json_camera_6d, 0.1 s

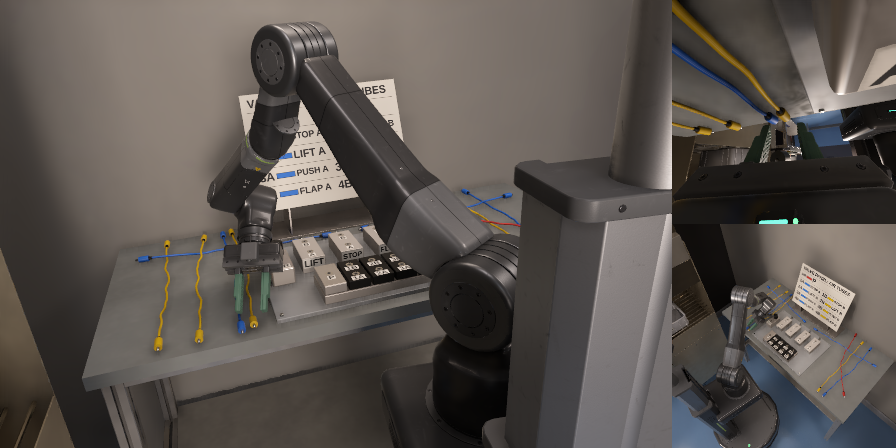R -160 155 925, 3 89 -45, 100 -6 -5, 37. Base. Camera 523, -7 -92 -38
{"arm": {"position": [-0.160, 0.155, 0.925], "rotation": [0.068, 0.445, 0.893, 0.997, -0.059, -0.046], "gripper": 0.037}, "base": [0.000, 0.000, 0.000]}

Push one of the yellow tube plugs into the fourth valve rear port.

{"arm": {"position": [-0.159, 0.167, 0.930], "rotation": [0.067, 0.444, 0.893, 0.997, -0.058, -0.046], "gripper": 0.037}, "base": [0.000, 0.000, 0.000]}
